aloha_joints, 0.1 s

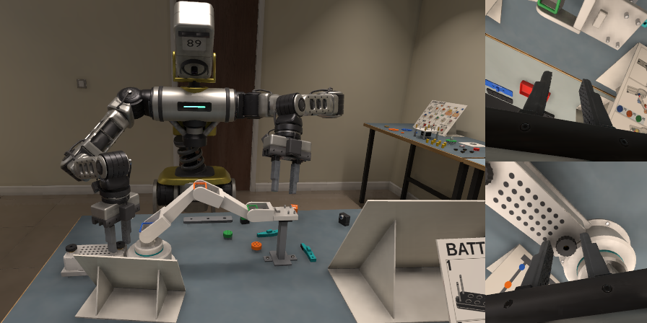R joints 51 27 -45 83 -129 106 160, 504 -189 68, 0 0 -100, -84 55 0, 37. L joints 100 50 -94 96 -97 70 -121, 557 214 232, 43 -13 -89, -13 97 -20, 37. Torso joints 474. Base. Camera 1268 3 513, -95 14 -28, 14 99 4
[1.742, 0.867, -1.639, 1.681, -1.697, 1.219, -2.110, 0.34, 0.891, 0.466, -0.783, 1.452, -2.244, 1.859, 2.787, 0.33, 0.474, 0.000, 0.000, 0.000]

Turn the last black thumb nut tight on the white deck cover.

[1.742, 0.866, -1.640, 1.681, -1.697, 1.220, -2.110, 0.34, 0.895, 0.469, -0.789, 1.452, -2.238, 1.855, 2.755, 0.33, 0.474, 0.000, 0.000, 0.000]
